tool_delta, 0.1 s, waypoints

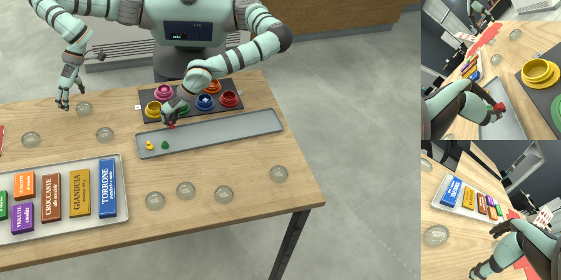R -399 891 924, 0 100 0, -44 0 -90, 71, tips 13 -3 105, 18 81 106, 4 81 105. L -97 968 905, 0 100 0, 87 0 49, 4, tips 13 -27 105, 13 -49 106, 5 -37 59. Base. Camera 1822, 3 76 65, 100 -3 0

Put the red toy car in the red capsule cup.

R501499500500500501500t499500500i500500500m499500500 L507541483500501502496t501493498i501507498m500500499
